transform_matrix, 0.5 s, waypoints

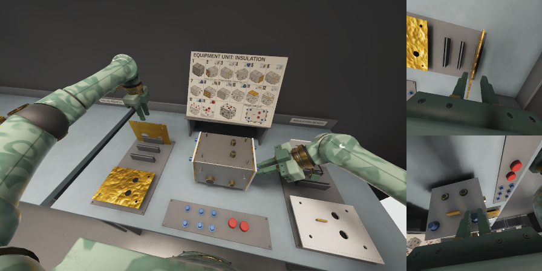R 410 -139 147, 0 69 -72, -100 0 0, 15. L 581 373 189, 1 0 -100, 100 0 1, 30. Base. Camera 127 13 574, 69 13 -71, 18 -98 0
right matrix: -0.002 -1.000 0.000 0.410 -0.721 0.002 0.693 -0.139 -0.693 0.001 -0.721 0.147; gripper: 0.015
left matrix: 0.000 1.000 0.006 0.581 1.000 0.000 -0.003 0.373 -0.003 0.006 -1.000 0.189; gripper: 0.030
base: 0.000 0.000 0.000

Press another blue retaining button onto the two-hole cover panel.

right matrix: 0.005 -1.000 0.009 0.410 -0.716 0.003 0.698 -0.138 -0.698 -0.010 -0.716 0.146; gripper: 0.028
left matrix: 0.000 1.000 0.005 0.582 1.000 0.000 -0.004 0.373 -0.004 0.005 -1.000 0.181
